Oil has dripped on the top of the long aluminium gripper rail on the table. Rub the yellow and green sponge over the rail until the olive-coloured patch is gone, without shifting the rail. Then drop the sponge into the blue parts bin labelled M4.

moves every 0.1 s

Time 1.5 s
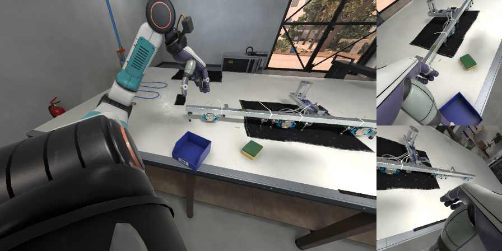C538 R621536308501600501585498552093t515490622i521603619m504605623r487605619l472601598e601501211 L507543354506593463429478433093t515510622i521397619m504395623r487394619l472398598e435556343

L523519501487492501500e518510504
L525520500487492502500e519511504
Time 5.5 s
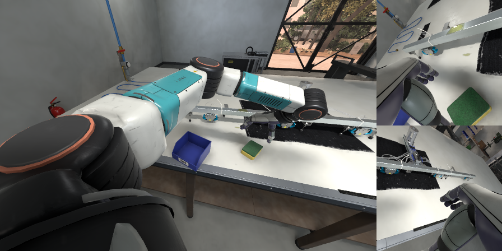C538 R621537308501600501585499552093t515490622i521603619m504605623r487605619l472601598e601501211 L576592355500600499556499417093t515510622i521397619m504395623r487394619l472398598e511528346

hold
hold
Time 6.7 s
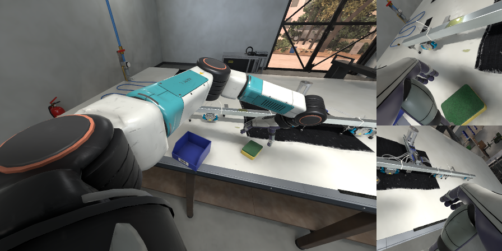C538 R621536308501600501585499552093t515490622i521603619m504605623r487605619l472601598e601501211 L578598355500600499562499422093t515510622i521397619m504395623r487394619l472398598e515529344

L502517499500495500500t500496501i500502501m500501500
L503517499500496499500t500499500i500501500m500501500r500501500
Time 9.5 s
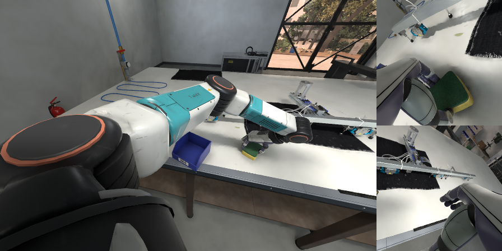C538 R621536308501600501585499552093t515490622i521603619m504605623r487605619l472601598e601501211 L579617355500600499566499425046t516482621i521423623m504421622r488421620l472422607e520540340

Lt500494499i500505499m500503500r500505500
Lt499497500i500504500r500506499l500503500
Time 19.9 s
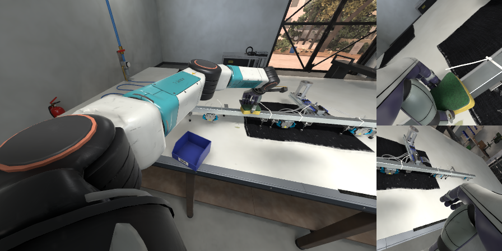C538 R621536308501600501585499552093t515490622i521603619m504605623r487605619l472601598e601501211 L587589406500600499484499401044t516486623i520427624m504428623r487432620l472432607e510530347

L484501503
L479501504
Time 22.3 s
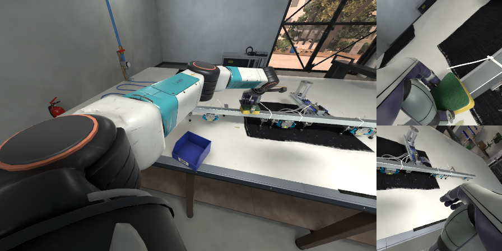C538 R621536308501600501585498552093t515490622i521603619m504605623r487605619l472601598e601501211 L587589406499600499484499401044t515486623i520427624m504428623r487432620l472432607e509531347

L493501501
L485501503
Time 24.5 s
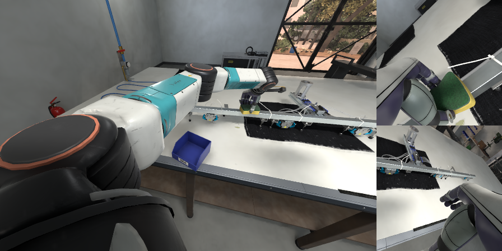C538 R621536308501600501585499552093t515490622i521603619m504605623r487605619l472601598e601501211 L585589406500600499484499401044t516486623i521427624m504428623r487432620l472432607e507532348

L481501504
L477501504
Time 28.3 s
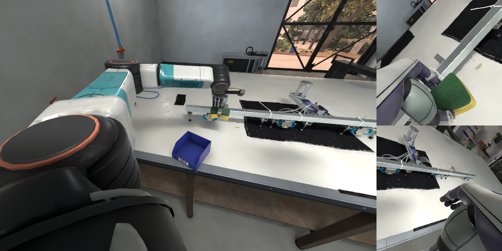C538 R621536308501600501585499552093t515490622i521603619m504605623r487605619l472601598e601501211 L539584388500600499462499407044t516486623i521427624m504428623r487432620l472433607e450530353

L480505485500505501500
L479505484499505501500
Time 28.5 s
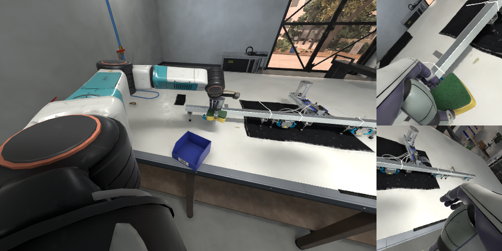C538 R621536308501600501585499552093t515490622i521603619m504605623r487605619l472601598e601501211 L535585385499600499459499409044t516486623i521427624m504428623r487432620l472433607e445530351

L478506484499505500500
L478507483500504500500
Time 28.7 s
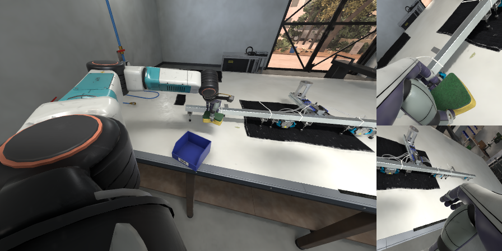C538 R621536308501600501585499552093t515490622i521603619m504605623r487605619l472601598e601501211 L530587381499600499455499410044t516486623i521427624m504428623r487432620l472433607e439530349

L477507482500504500500
L476506481499505500500
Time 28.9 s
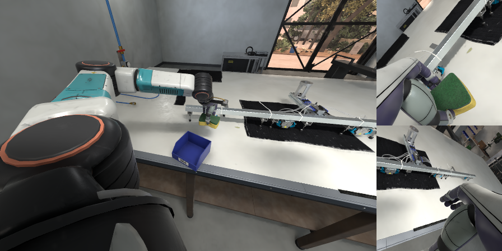C538 R621536308501600501585499552093t515490622i521603619m504605623r487605619l472601598e601501211 L525588377499600499453499412044t516486623i521427624m504428623r487432620l472433607e433530346

L476506479499505500500
Re500499500 L477505478500504500500e474501484
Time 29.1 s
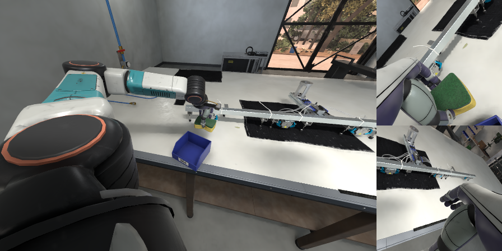C538 R621536308501600501585499552093t515490622i521603619m504605623r487605619l472601598e601501211 L519590372499600499449499414044t516486623i521427624m504428623r487432620l472433607e427529343

L479505475500504500500
L481504473500504500500
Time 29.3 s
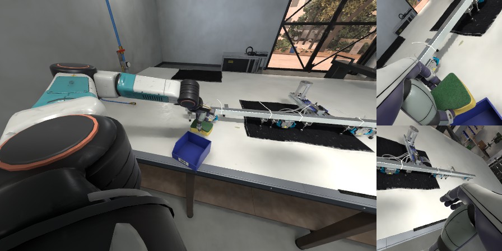C538 R621536308501600501585499552093t515490622i521603619m504605623r487605619l472601598e601501211 L515591367500600499447499415044t516486623i521427624m504428623r487432620l472433607e422530339

L481505472499503500500
L483505474499503500500
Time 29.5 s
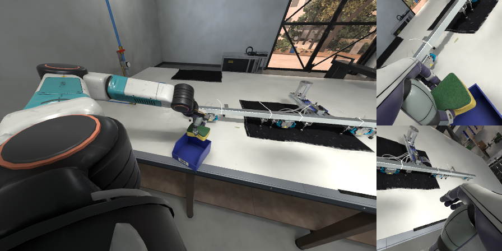C538 R621536308501600501585499552093t515490622i521603619m504605623r487605619l472601598e601501211 L511592361500600499445499417044t516486623i521427624m504428623r487432620l472433607e417530336

L484508475
L485511477
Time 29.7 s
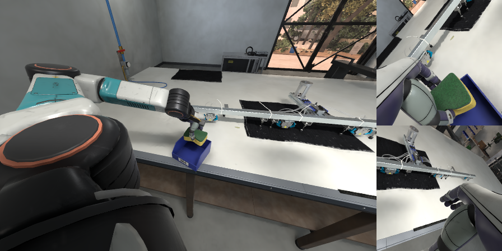C538 R621536308501600501585499552093t515490622i521603619m504605623r487605619l472601598e601501211 L507594355500600499444499417044t516486623i521427624m504428623r487432620l472433607e414529333

L487514482
L490516486
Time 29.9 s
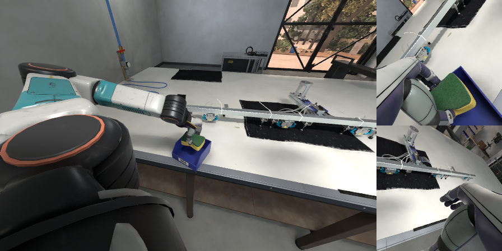C538 R621536308501600501585499552093t515490622i521603619m504605623r487605619l472601598e601501211 L505598352499600499444499417044t516486623i521427624m504428623r487432620l472433607e411528331

L493518489
L495519492
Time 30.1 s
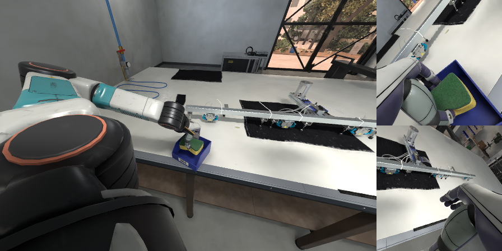C538 R621536308501600501585499552093t515490622i521603619m504605623r487605619l472601598e601501211 L503602349499600499444499417044t516486623i521427624m504428623r487432620l472433607e411528330

L497518494
L498516497
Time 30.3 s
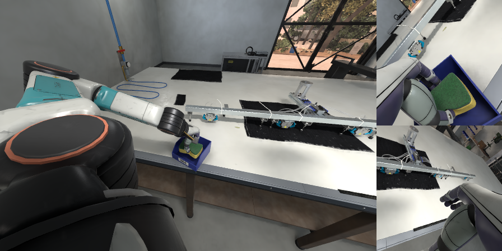C538 R621536308501600501585499552093t515490622i521603619m504605623r487605619l472601598e601501211 L503606348500600499444499417044t516486623i521427624m504428623r487432620l472433607e412528331

L499513499
L500510499
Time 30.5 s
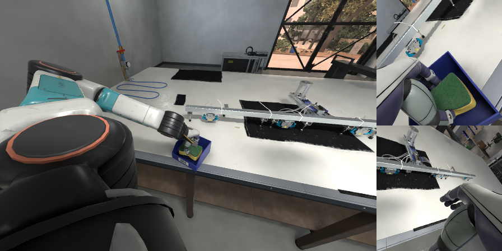C538 R621536308501600501585499552093t515490622i521603619m504605623r487605619l472601598e601501211 L503609348499600499444499417044t516486623i521427624m504428623r487432620l472433607e413529332

hold
L500501500
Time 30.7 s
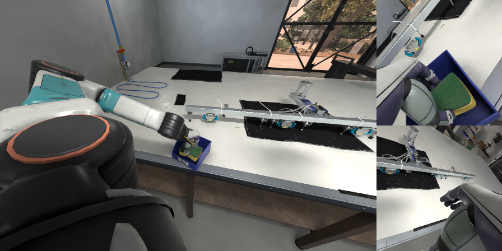C538 R621536308501600501585499552093t515490622i521603619m504605623r487605619l472601598e601501211 L503610348499600499444499417044t516486623i521427624m504428623r487432620l472433607e413529332

hold
hold
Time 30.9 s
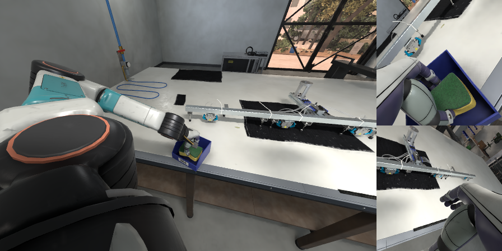C538 R621536308501600501585499552093t515490622i521603619m504605623r487605619l472601598e601501211 L503610348499600499444499417044t516486623i521427624m504428623r487432620l472433607e413529333

Lm500501500
Lt499497500i501498500m500496501r500496500l500495500
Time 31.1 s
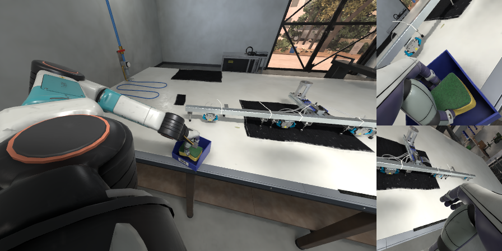C538 R621536308501600501585499552093t515490622i521603619m504605623r487605619l472601598e601501211 L503610348499600499444499417044t516486623i521427624m504428623r487432620l472432607e413529333

Lt499505500i501488500m500486501r500484500l500487499
Lt499511500i500482499m500481500r500477499l499478497
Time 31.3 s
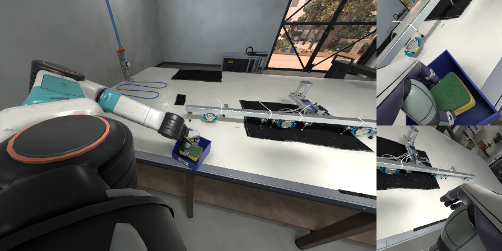C538 R621536308501600501585499552093t515490622i521603619m504605623r487605619l472601598e601501211 L503610348499600499444499417051t516489623i521422624m504423624r487426621l472428607e413529333

Lt499510499i500483498m500483499r501481499l501485497
Lt499508499i500489498r500487498l500488497
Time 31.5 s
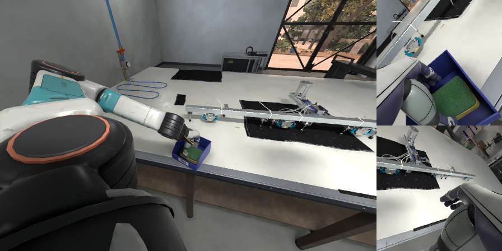C538 R621536308501600501585499552093t515490622i521603619m504605623r487605619l472601598e601501211 L503610348499600499444499417074t515497622i521408622m504408623r488409620l472413605e413529333

Lt500503499i500496499m500496499r500495499l500493497
Lt500500499
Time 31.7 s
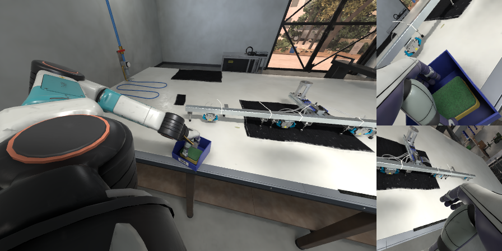C538 R621536308501600501585499552093t515490622i521603619m504605623r487605619l472601598e601501211 L503610348499600499444499417078t515499622i521406622m504406623r487406619l472408603e413529333

Lt500499500i500501500
Lm500501500
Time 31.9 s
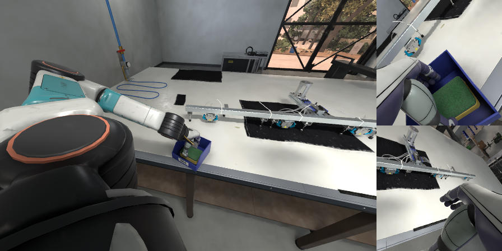C538 R621536308501600501585499552093t515490622i521603619m504605623r487605619l472601598e601501211 L503610348499600499444499417077t515498621i521407622m504406622r487406619l472407603e413529333

L500499500
L500495500
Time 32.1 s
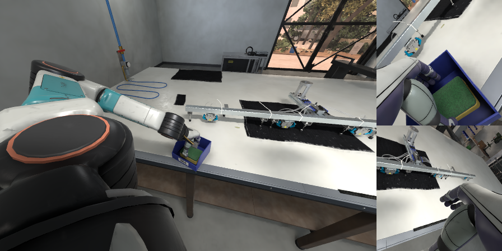C538 R621536308501600501585499552093t515490622i521603619m504605623r487605619l472601598e601501211 L503609348499600499444499417076t515498622i521407622m504407623r487406619l472407603e413529333

L500491500
L500487500e495501495
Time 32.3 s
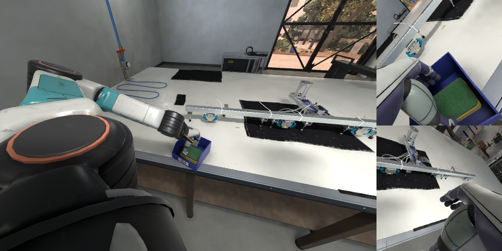C538 R621536308501600501585499552093t515490622i521603619m504605623r487605619l472601598e601501211 L503607348499600499444498417076t515498622i521407622m504407623r487406619l472407603e413528332

L501484501e496501495
L503482503e495502496
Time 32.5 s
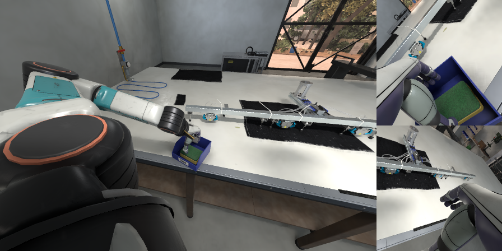C538 R621536308501600501585499552093t515490622i521603619m504605623r487605619l472601598e601501211 L503603349499600499444498417076t515498622i521407622m504407623r487406619l472407603e411529331

L504479505e498502497
L505478508e499499499
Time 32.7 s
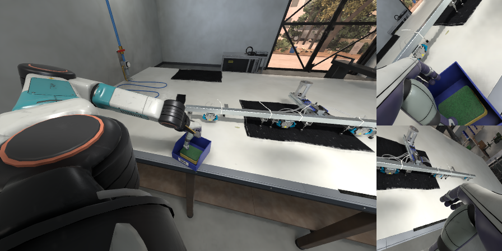C538 R621536308501600501585499552093t515490622i521603619m504605623r487605619l472601598e601501211 L504598350500600499444499417076t515498622i521407622m504407623r487406619l472407603e411529330

L506478509r500501500
L508477510t500503500i500497499m500496500r500497500l500497499
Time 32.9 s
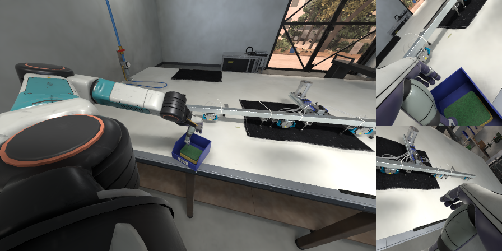C538 R621536308501600501585499552093t515490622i521603619m504605623r487605619l472601598e601500211 L506593352499600499444499417076t515498622i521407622m504407623r487406619l472407603e411528330

L509476511t500507500i500494499m500493500r500494500l500495498
L508477513t500510500i500491498m500490500r500494501l500493496
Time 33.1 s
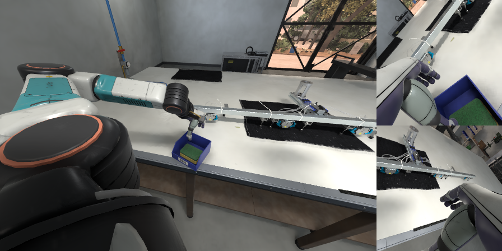C538 R621536308501600501585499552093t515490622i521603619m504605623r487605619l472601598e601500211 L508588355499600499444498417084t515502622i521403621m504402623r487402619l472403601e412528331

L508477514t500510500i500492498m500491500r500491500l500494497
L509478514
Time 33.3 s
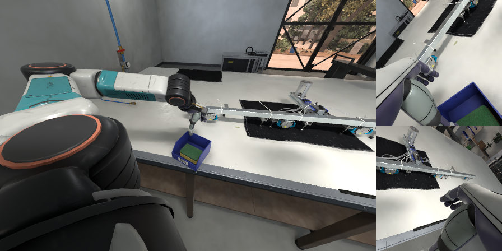C538 R621536308501600501585498552093t515490622i521603619m504605623r487605619l472601598e601500211 L509584357499600499444499417093t515507622i521399620m504398623r487399620l472400599e413528332

L510480514
L510483515
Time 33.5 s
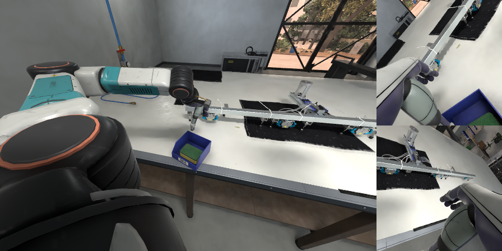C538 R621536308501600501585498552093t515490622i521603619m504605623r487605619l472601598e601500211 L512578361499600498444498417093t514510622i521397619m504395623r487394619l472399599e415528334

L510485515501500500500
L508486514
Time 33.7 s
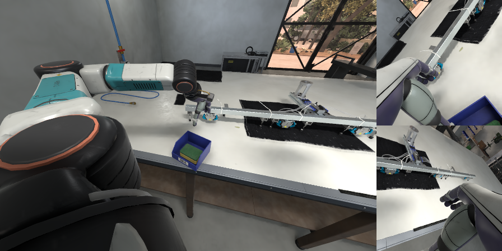C538 R621536308501600501585498552093t515490622i521603619m504605623r487605619l472601598e601500211 L514575365499600499444499417093t514510622i521397619m504395623r487394619l472399599e418528336

L508488512
L506490509
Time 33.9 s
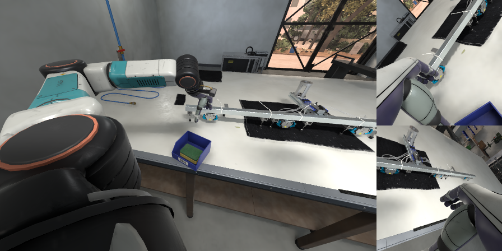C538 R621536308501600501585498552093t515490622i521603619m504605623r487605619l472601598e601500211 L516573367499600499444499417093t514510622i521397619m504395623r487394619l472399599e420528338

L505493507
L503496504
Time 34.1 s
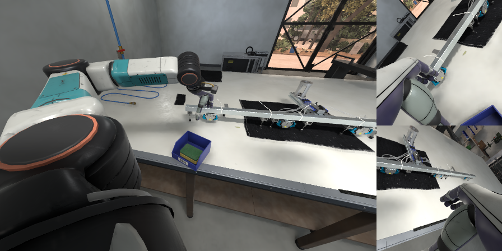C538 R621536308501600501585499552093t515490622i521603619m504605623r487605619l472601598e601500211 L517572369499600499444499417093t514510622i521397619m504395623r487394619l472399599e421528339

hold
hold
